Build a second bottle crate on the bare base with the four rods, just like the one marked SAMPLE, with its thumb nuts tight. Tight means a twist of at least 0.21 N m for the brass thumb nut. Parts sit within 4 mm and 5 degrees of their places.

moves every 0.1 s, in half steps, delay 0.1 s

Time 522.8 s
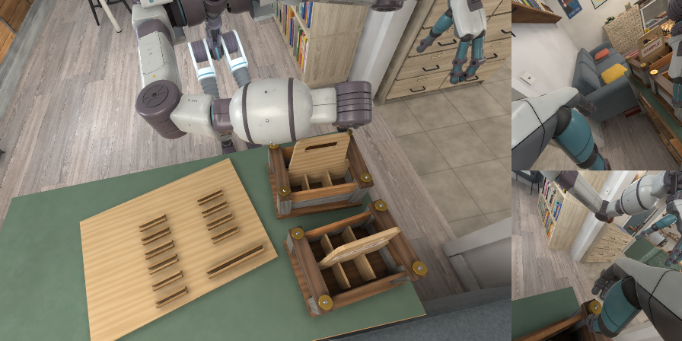C560 R556649373506600503554494584040t521528653i534589654m509588654e431611365 L616618403500600500466500594119t521514652i530370654m506370654e618628521

R504502505498398503500t500510500i500490500m500490500e628456554
R503498502497402505500i500489500m500489500e623430562
R503498499494436506500t499502499i500501500m500501500
R503502499490480506500t500511497i499499499m500499499
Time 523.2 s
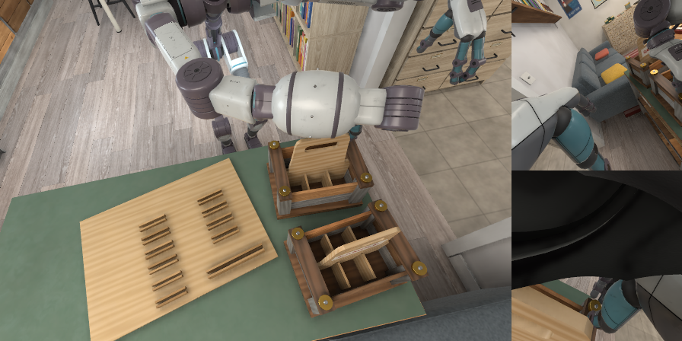C560 R556649373502600505486496599023t523533654i534577654m509577654e456604375 L616618403500600500466500594119t521514652i530370654m506370654e617628521

R499506497493526505500t501524492i499495497m499494496e479488488
R498502499496560502500t502533488i498487496m499487494
R496498502500574500500
R497496505503578499500t505530489i498486496m500487495
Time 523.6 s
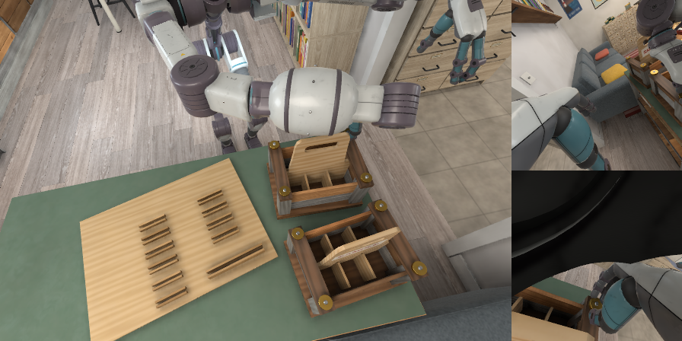C560 R556650372500600500511500599018t521539652i533578653m508577653e454601374 L616618403500600500466500594119t521514652i530370654m506370654e617628522

R496496507505578499500
R498496508504578498500t506530489
R498496508504578498500e407478474
R497496510505578496500e413462479
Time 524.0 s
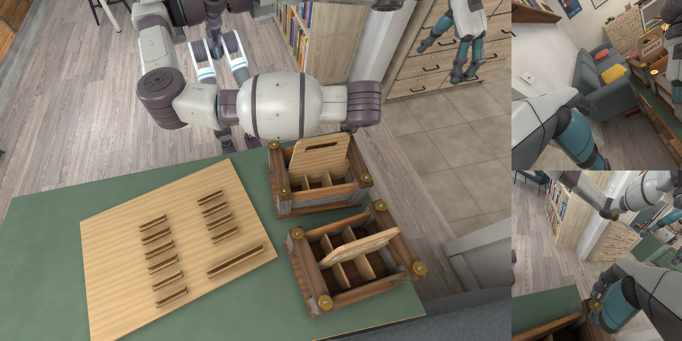C560 R556650373500600501564500577018t520538652i534576653m509576653e435602366 L616618403500600500466500594119t521514652i530370654m506370654e617628522

R497496510503576495500
R497496510502572497500t507531488m499487494
R498498508501568498500e459422504
R499498506501564498500e472410512
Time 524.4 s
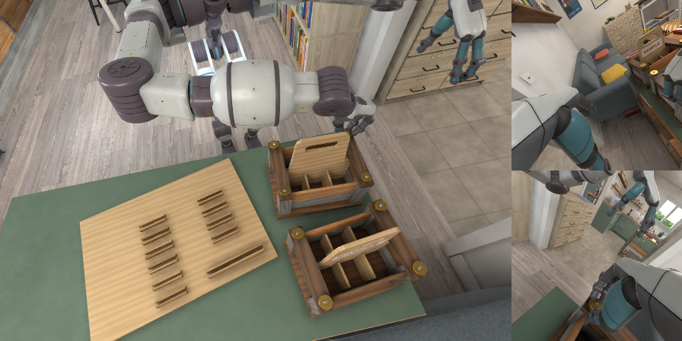C560 R555650373502600501595498531017t520539652i534577654m508577653e419592363 L616618403500600500466500594119t521514652i530370654m506370654e617628522

R499498506501562498500
R500498504500560500500e505400528
R501498503500558500500t507530489i497486495
R502496501500558500500e517446522
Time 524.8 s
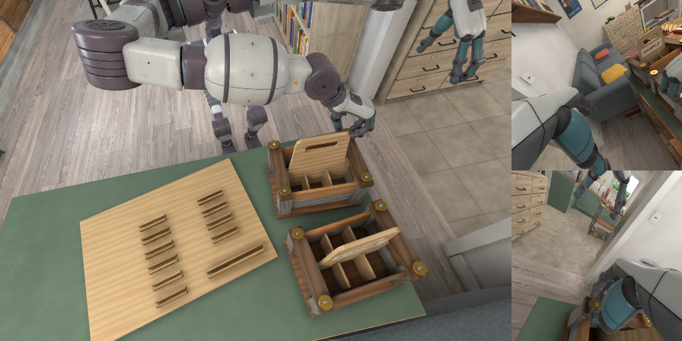C560 R555650373502600501599498485017t521539652i534578654m508576653e417572367 L616618403500600500466500594119t521514652i530370654m506370654e617628522

R504496500498562499500e518486508
R505494499497568498500e530514501
R505494499497574498500
R504494500498578499500t504526491i498487496m500490496
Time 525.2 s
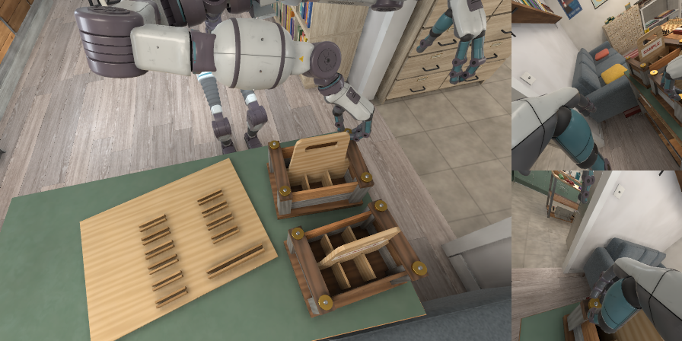C560 R556650373503600500581498441017t523539652i533578654m508575653e421567370 L616618403500600500466500594119t521514652i530370654m506370654e617628521

R503494502497580501500t501511497i499495498m500496498
R502494504498578503500t499500500i500499500m500501500e574504520
R502496504500552504500t500499500i500501500e555522509
R502500504502522504500t500499500
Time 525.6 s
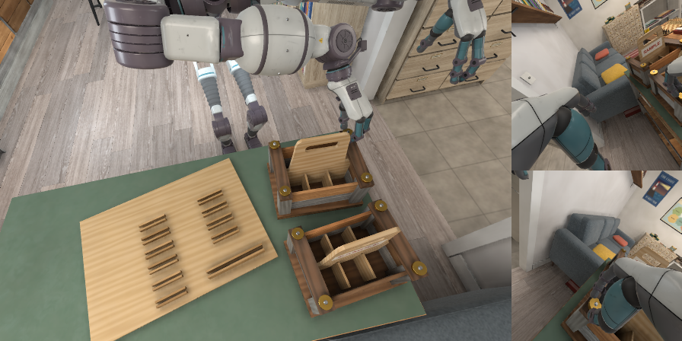C560 R556649373502600499537498407020t523538653i533579654m508577654e434566373 L616618403500600500466500594119t521514652i530370654m506370654e618628521

R502502504502506504500t501499500i500501500m500500499
Rt500498500i500502500m500501500
Rt500493500i500506500m500506500
Rt499491500i500510499m501510500
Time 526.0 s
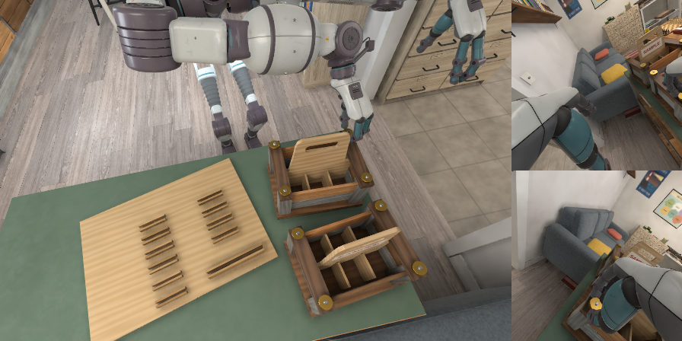C560 R556649374500600500532500405024t523536653i534581654m508579653e437569373 L616618403500600500466500594119t521514652i530370654m506370654e617628521

Ri500509500m501511501
Ri500503501m501507501
R498500499500492500500t499499501i500499501m500501501
R498498499498458499500
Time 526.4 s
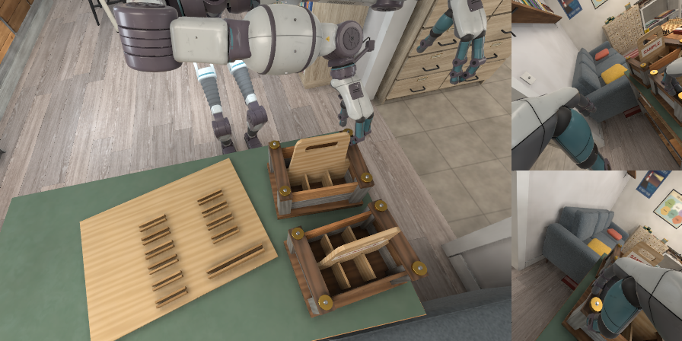C560 R556650374499600500533500406042t522528653i534590655m509590654e438569374 L616618403500600500466500594119t521514652i530370654m506370654e617628522

R496496500497422498500m500498500e423522469
R495496497498408496500e414526469
R497494494499410495500
R501496494500420496500e441538478
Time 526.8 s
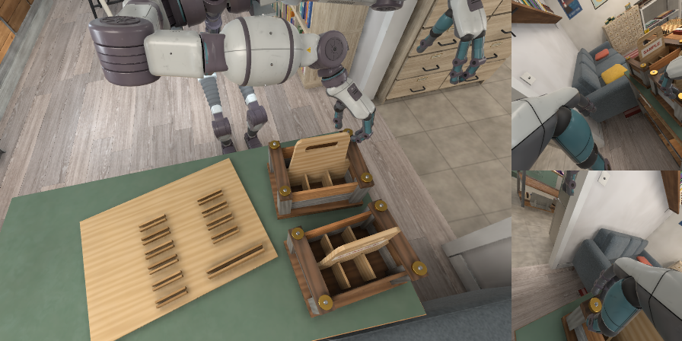C560 R556649373500600497578498437040t521528654i534588655m509589655e425572369 L616618403500600500466500594119t521514652i530370654m506370654e617628522

R503500495500428496500e461524487
R502500497502434497500
R501500498503438499500
R500502500503438499500e492586482
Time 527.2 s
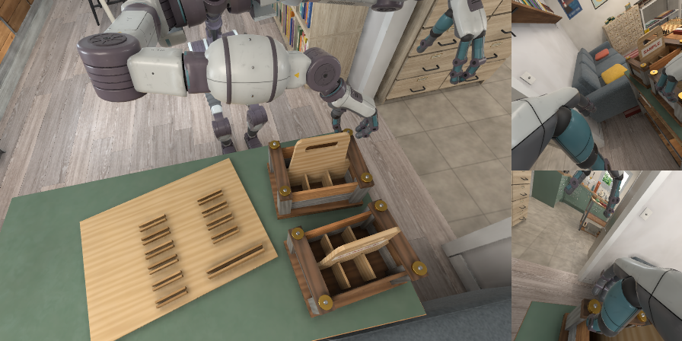C560 R556649373503600498599497486040t521528654i534588655m509588654e416578365 L616618403500600500466500594119t521514652i530370654m506370654e618628521

R499502502503436499500e506616482
R497502501503432499500
R499502502503428499500
R500500504503422499500
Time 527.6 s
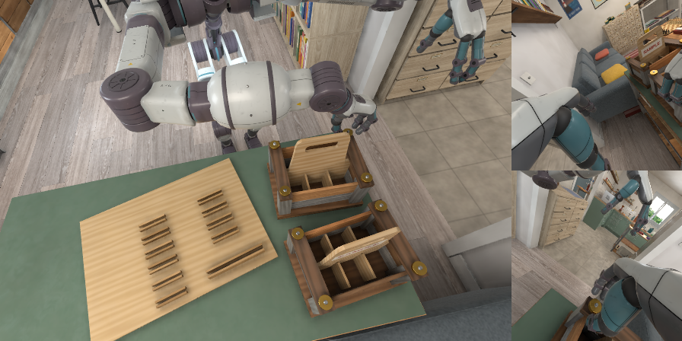C560 R556649373504600500594497535040t521528654i534588655m509588654e417599362 L616618403500600500466500594119t521514652i530370654m506370654e617628521

R501500505503414499500
R502500504501408498500t500503500i500497500m500498500e593532524
R503502502500404500500t500507500i500493500m500494500
R503502502499400502500t500510500i500491500m500491500e625492544
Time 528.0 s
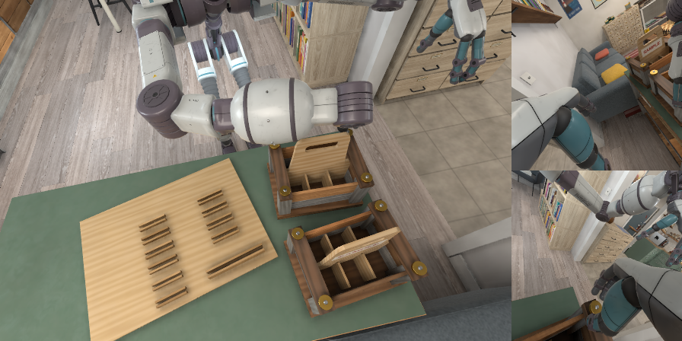C560 R556649374505600503553495584038t521529654i534587655m509587654e431611365 L616618403500600500466500594119t521514652i530370654m506370654e618628521

R505500503498398503500t500511500i500489500m500490500e630450555
R503496502497408505500t500500499i500494500m500490500e619428558
R504498500494444506500t499499499i500494500m500495500
R503502499490488506500t499506499i500498500m500500499
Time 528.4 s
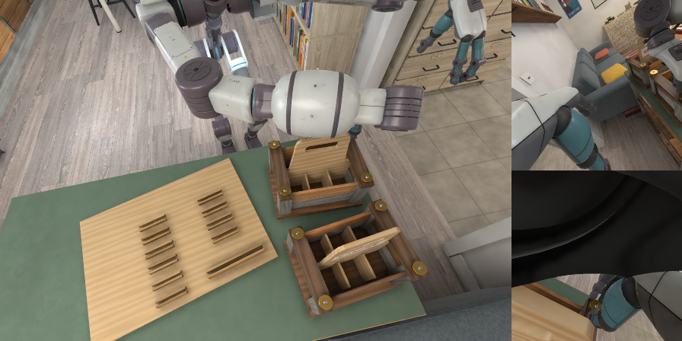C560 R556649373502600505488496599023t523533654i534576655m509576655e456604375 L616618403500600500466500594119t521514652i530370654m506370654e618628521

R499504497493532505500t500521496i499493498m500497498e470490485
R497500498496564502500t502532490i498488495m499490495
R497500501500576500500t504538486i497483493m499485493
R496498502504578498500t506534488i497485494
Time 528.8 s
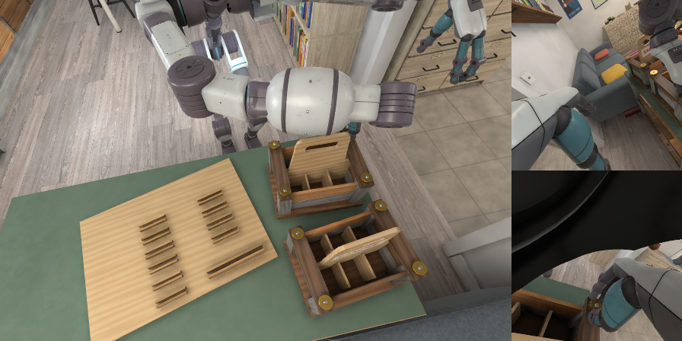C560 R556650373500600499517501599018t520537653i534575655m509577654e452601373 L616618403500600500466500594119t521514652i530370654m506370654e618628521

R498496503504578498500t506531489
R497496505504578498500t507530489i497487495m499486494
R497496505505578496500t507529490e410474476
R498496508505576496500t508528491
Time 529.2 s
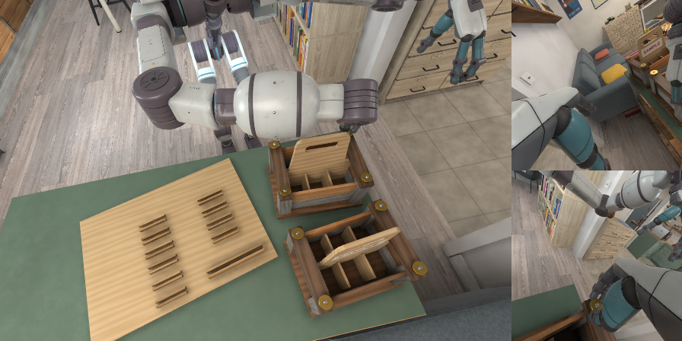C560 R556650373500600501569499573017t519538653i534574654m508577654e433602365 L616618403500600500466500594119t521514652i530370654m506370654e618628521

R498496508502574497500t508527491i498487496m500487495
R499496506502572497500i498488496e445430498
R497496505501568498500
R497498505501562498500
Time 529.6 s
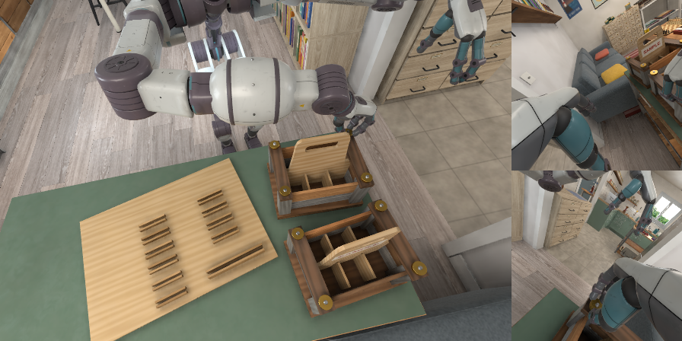C560 R556650373502600501597498526017t521538653i534574655m508577654e419590363 L616618403500600500466500594119t521514652i530370654m506370654e618628521

R498498503500560500500t506525492e495398525
R498498503500558500500
R499498502500558500500t505524492e514426527
R500496500497558501500t505523492m500487494e516464516
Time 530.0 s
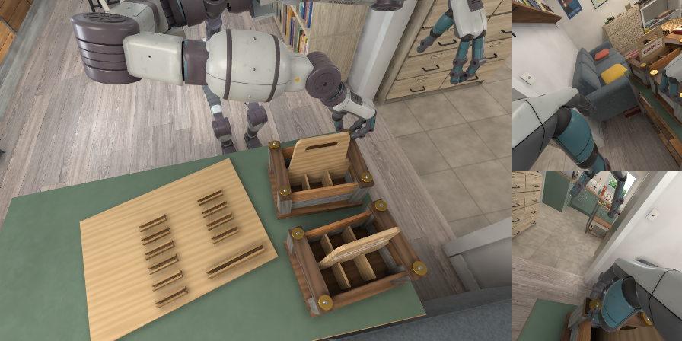C560 R556650373502600501598498482017t522539653i534575655m508578655e418569368 L616618403500600500466500594119t521514652i530370654m506370654e617628522

R500496500497562501500e520498505
R503494499497570498500e528514500
R503494499497576498500
R502494501497578501500t502520494i498489496m500490496
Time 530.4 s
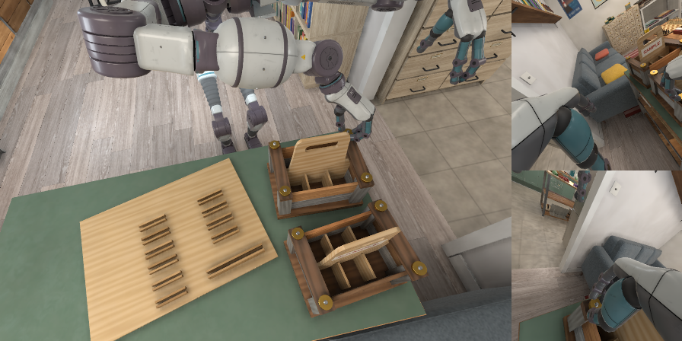C560 R556650373503600499578497437017t524538653i534575655m508576654e422567370 L616618403500600500466500594119t521514652i530370654m506370654e617628521

R501494503499578502500t500508498i499496499m500497499e568500519
R500494504499576502500t499500500i500501500m500501500
R500496504500550504500t500499500
R501498505501518505500m500500499
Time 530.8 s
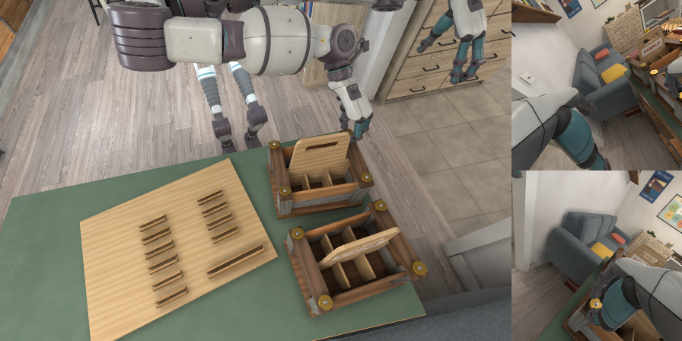C560 R556650373502600499533498406020t523537654i535577655m508579655e435568373 L616618403500600500466500594119t521514652i530370654m506370654e617628521

R501500503502504504500t501499500i499500500m500500499
R499500502t501497500i499502499m500501499
Rt500494500i499507499m500505499
Rt499492500i499511499m501510500
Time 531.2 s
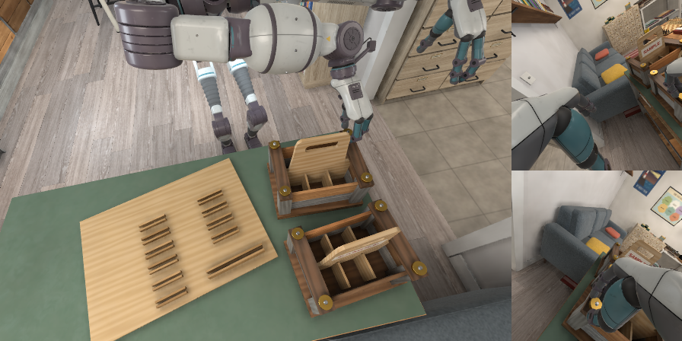C560 R556650374500600500530500404025t524535654i534580655m508581654e438568374 L616618403500600500466500594119t521514652i530370654m506370654e617628521

Rt498493500i499512499m501511500
Ri500505500m501505501
Ri500500501m500499500
R500500500500472500500m500497500
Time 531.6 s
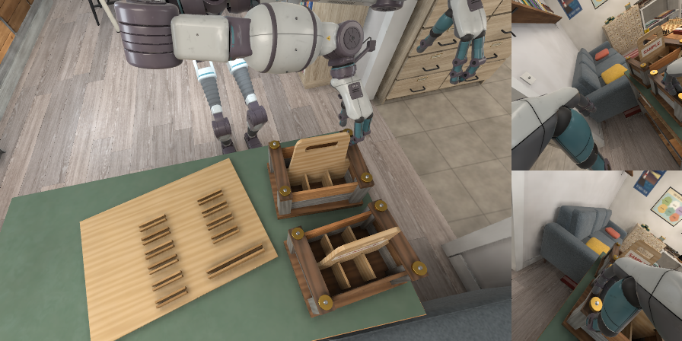C560 R556650374500600500530500405043t522528654i533591654m509591654e438567374 L616618403500600500466500594119t521514652i530370654m506370654e617628521

R498498499498430499500t499500500i500498500
R494496494497408498500e412528465
R492496493496408495500e418528471
R499496495499414495500e429534475
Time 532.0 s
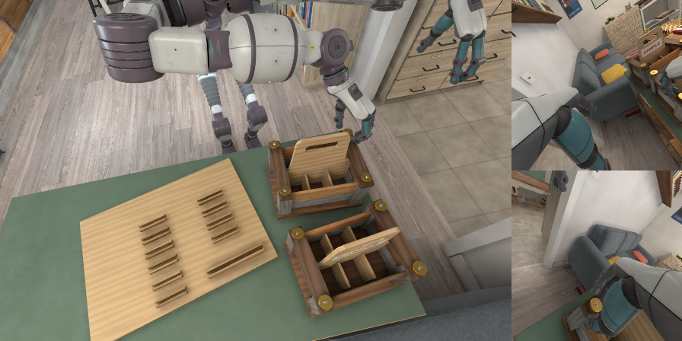C560 R556649373500600497573498431041t521527654i533588655m509588654e428571370 L616618403500600500466500594119t521514652i530370654m506370654e617628522

R503498495500422496500
R503500495502430497500e469530486
R500500496502438497500
R501500498503440499500
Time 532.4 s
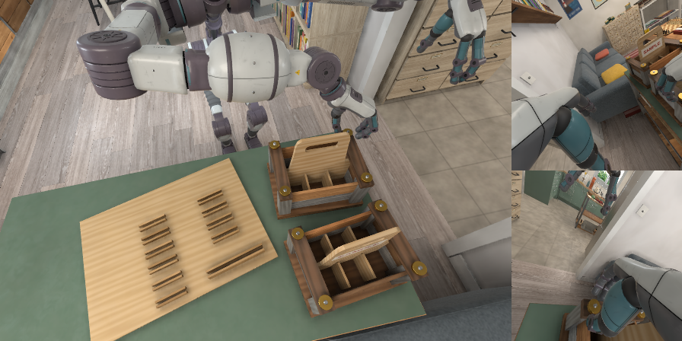C560 R556649373503600497598497481040t521527654i533588654m509588654e417577366 L616618403500600500466500594119t521514652i530370654m506370654e618628521

R499502502503438499500e498604480
R499504502503436499500e507624483
R496506500503432499500
R498502503503428499500
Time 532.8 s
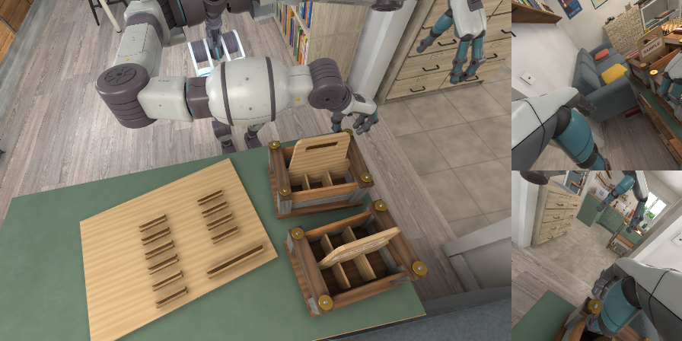C560 R556649373504600499596496527040t521528654i533588654m509588654e416596362 L616618403500600500466500594119t521514652i530370654m506370654e617628521

R500500504503422499500
R502500504503412499500
R503502502501404498500t500504500i500497500m500497500
R503504502500398500500t500507500i500494500m500494500
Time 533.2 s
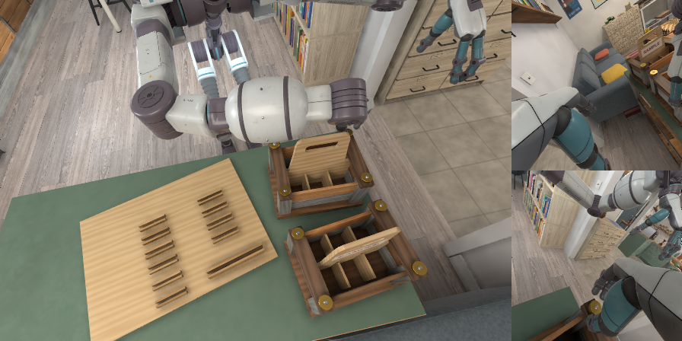C560 R556649374505600503562494578040t521528654i533588654m509588654e428611364 L616618403500600500466500594119t521514652i530370654m506370654e618628521

R503502502498396503500t500510500i500491500m500491500e632478551
R502500504497396505500t500511500i500490500m500489500e633430558
R503498502495416504500t500501499i500496500m500496500e605428554
R505500499493456505500t500508497i500500499m500500499
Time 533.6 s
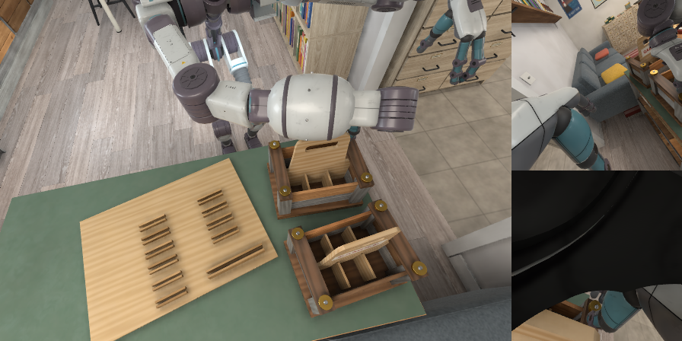C560 R556649373503600505492495600024t522533655i533578655m509578654e454607373 L616618403500600500466500594119t521514652i530370654m506370654e618628521

R501504498490502506500t501519494i499497498m500497497
R497504498493544505500t502531489i498490496m499491495e452496475
R496500500499570502500t502533488i498488496m499489495
R496498502503578499500t504532488i498486495m499487495
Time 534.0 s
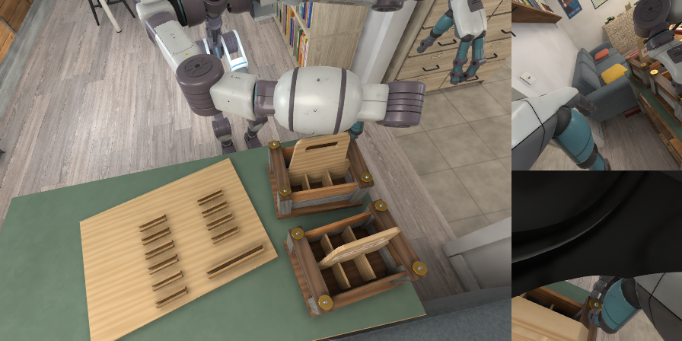C560 R556650373500600500503500600019t521538652i533578653m508577653e457602375 L616618403500600500466500594119t521514652i530370654m506370654e618628521

R497498505503578499500
R498498508504578498500t506530489
R498496508505578496500e402492469
R498498508505578496500t507531489e410474476
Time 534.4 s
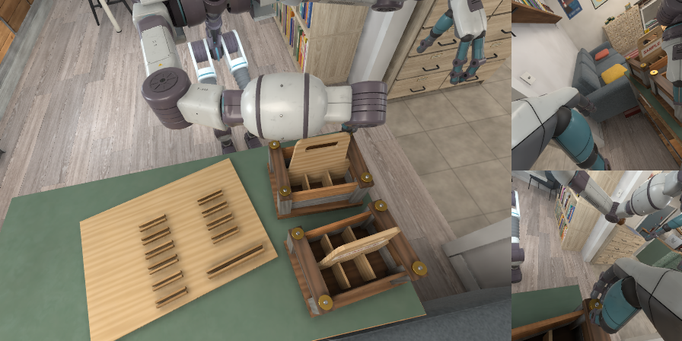C560 R556650373500600501558499582017t519539652i533577653m508576653e437604367 L616618403500600500466500594119t521514652i530370654m506370654e617628521

R497498510504576498500
R497498510504574498500
R499498509502572497500e442438496
R499500506501568498500e462416506
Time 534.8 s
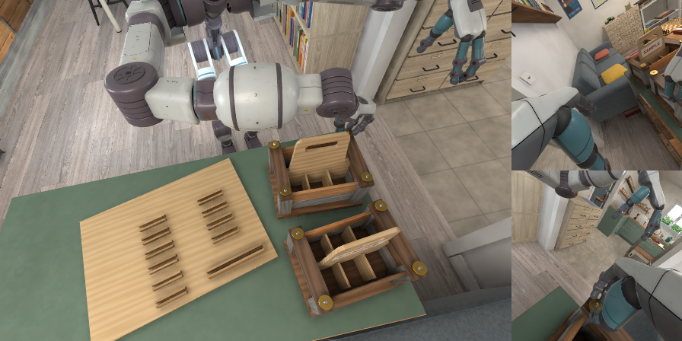C560 R556650373501600501593498538017t520540652i533577653m508577653e421596363 L616618403500600500466500594119t521514652i530370654m506370654e617628522

R499500506501562498500
R500500504501560498500
R501500503500560500500t508529489i498486496m500486494e510408527
R502500501500558500500
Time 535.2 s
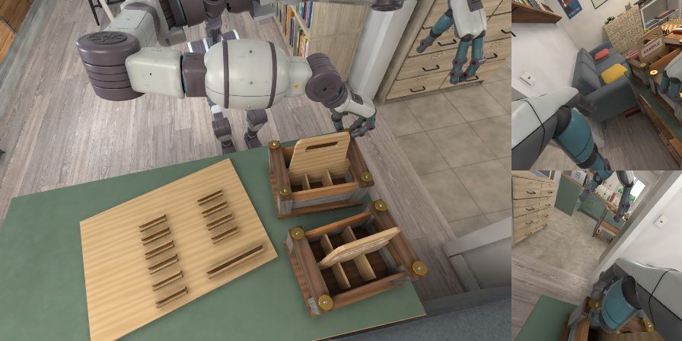C560 R555650373502600501600498491017t520540652i533577653m508578654e416578366 L616618403500600500466500594119t521514652i530370654m506370654e617628522

R503500499498558499500e523440525
R504500500498562499500e525486510
R505504499498568499500t501524490i498490496m501489494e532504505
R504506498498574499500
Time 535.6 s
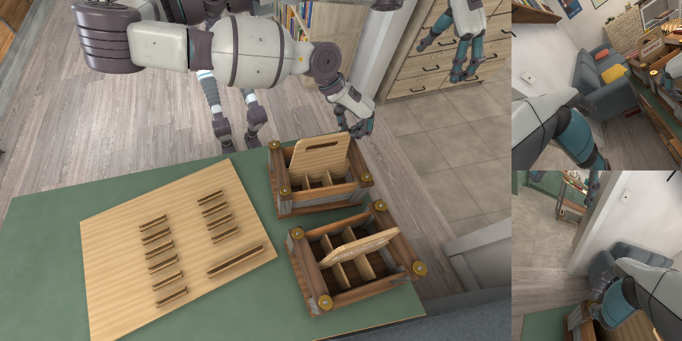C560 R556648373502600500586498448006t524548650i533573653m507576653e420566370 L616618404500600500466500594119t521514652i530370654m506370654e617628521

R503506499497578501500t501519492m500490495e557510510
R502506501496580502500t500508497i499499499m500496497
R502506501499570502500t499490502i500509501m501506500
R501508503502540504500t499480503i501515502m501512501
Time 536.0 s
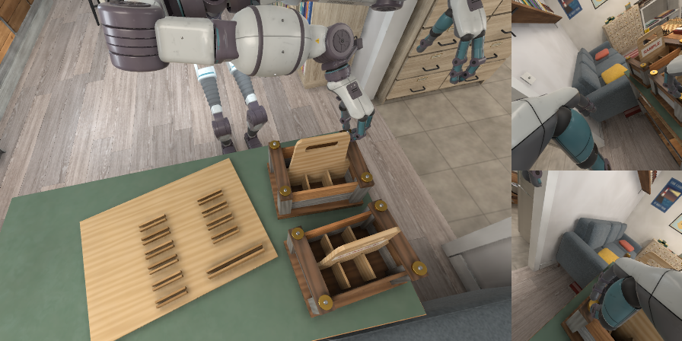C560 R556648374502600499544498410006t522549650i533573652m508577653e431567372 L616618404500600500466500594119t521514652i530370654m506370654e617628521

R502508501503514506500t499477504i501516503m501513502
R501510503t499475504i500509501m500508501
Rt500486501i500502500m500502500
Rt500498500
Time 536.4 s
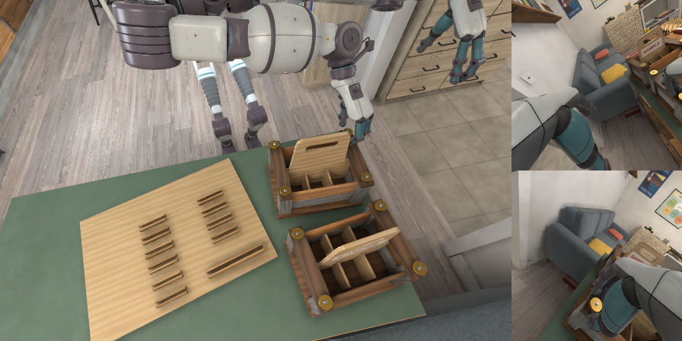C560 R556650374499600501534501406043t521525654i534589655m509589654e438567374 L616618403500600500466500594119t521514652i530370654m506370654e617628521

Rt500503500
R498498499498488499500t500504500
R498498499498448499500e447506481
R497496498497416498500
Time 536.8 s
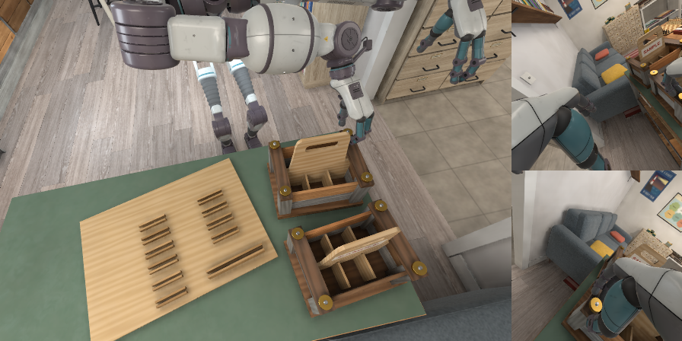C560 R556650374499600499542500409042t521527653i534588654m509589654e437567374 L616618403500600500466500594119t521514652i530370654m506370654e617628521

R495496497498408496500e415532467
R497496494499414495500
R501498494500424496500e446538478
R503500495502432497500
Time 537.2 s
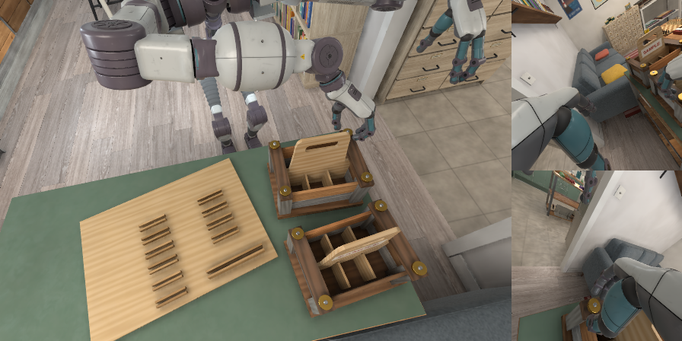C560 R556649373501600497588497453041t521527653i534588654m509589654e421573368 L616618403500600500466500594119t521514652i530370654m506370654e617628521

R504500498502436497500
R501504498503438499500
R498502499503438499500
R499502502504436498500
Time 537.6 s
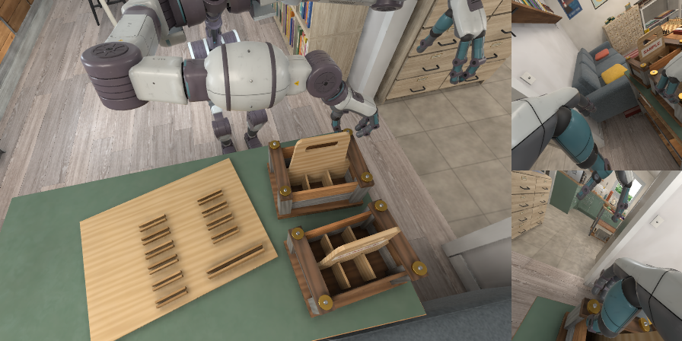C560 R556649373503600498600497500041t521527653i534588654m509589654e416583364 L616618403500600500466500594119t521514652i530370654m506370654e618628522

R498502503503432499500
R498502503503428499500
R501502503503422499500
R502502504503414499500e582554515
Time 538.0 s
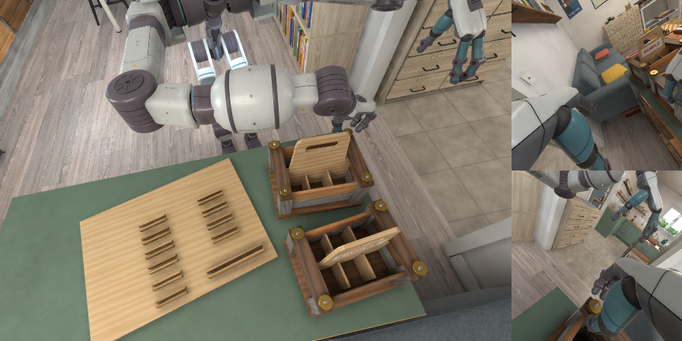C560 R556649373504600500587496550041t521527653i534588654m509589654e419601362 L616618403500600500466500594119t521514652i530370654m506370654e617628521

R502500504503406499500
R502500504500402500500e619514534
R503500502499400502500e628490546
R505498503498398503500e633452558
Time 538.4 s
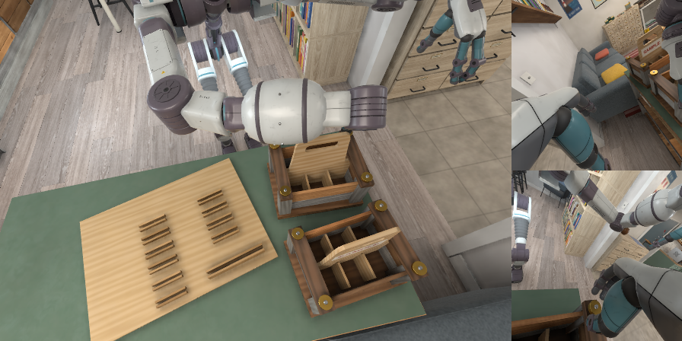C560 R556649374505600504534495594041t521527653i534588654m509589654e438609367 L616618403500600500466500594119t521514652i530370654m506370654e618628521

R503500502497410505500e618446559
R503504499492448507500
R500512496488484505500
hold
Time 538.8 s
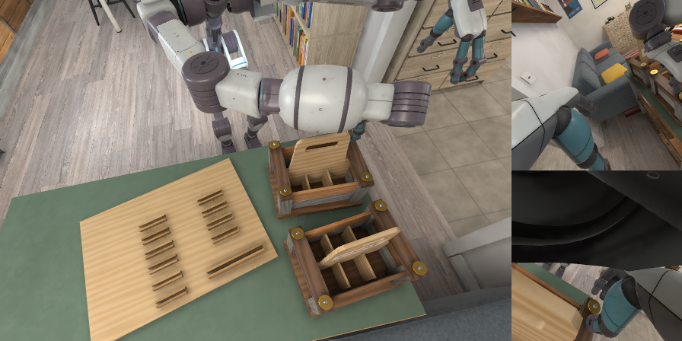C560 R557650374501600502483498599041t521527653i534588654m509589654e460602377 L616618404500600500466500594119t521514652i530370654m506370654e618628521

hold
R500500500499500502500
hold
hold
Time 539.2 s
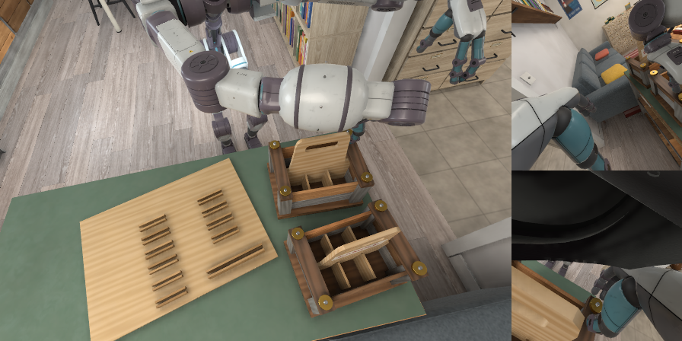C560 R556650373500600500483500599041t521527653i534588654m509589654e460601377 L616618403500600500466500594119t521514652i530370654m506370654e617628521

R500502500
R500504500
hold
hold
R503502499t500502500i500498500m500498500
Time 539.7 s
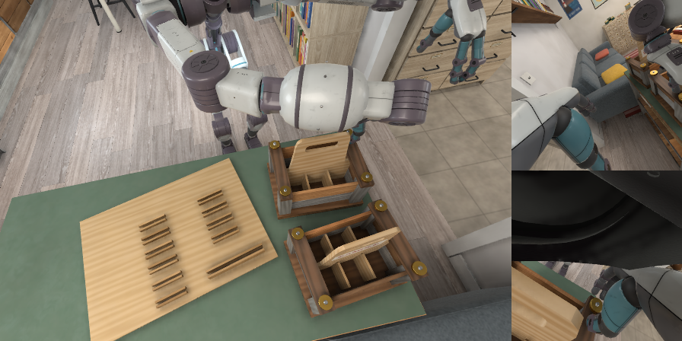C560 R556651373500600499483501599041t521527653i534588654m509589654e460602377 L616618403500600500466500594119t521514652i530370654m506370654e618628521

R504500498501500503500t500505500i500495500m500496500
Rm500496500
Rt500504500i500495500m500496500
Rt500504500i500495500m500496500
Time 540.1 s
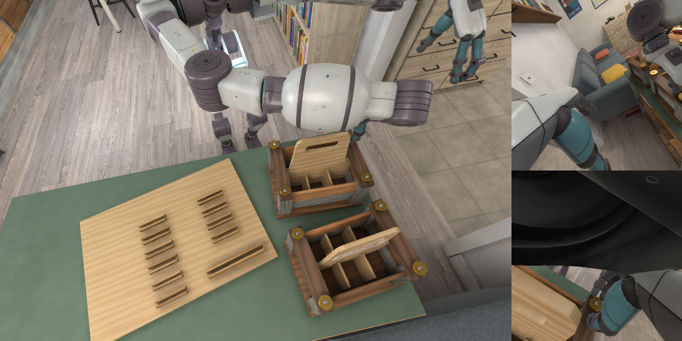C560 R557651373499600500483500599034t521531653i534584654m509585654e462601378 L616618403500600500466500594119t521514652i530370654m506370654e618628521

R500500500500502500500t500504500i500495500m500496500
Rt500504500i500495500m500496500
R500500500500506500500t500504500i499500500m500496500
R499498502501526498500t500504500m500496500
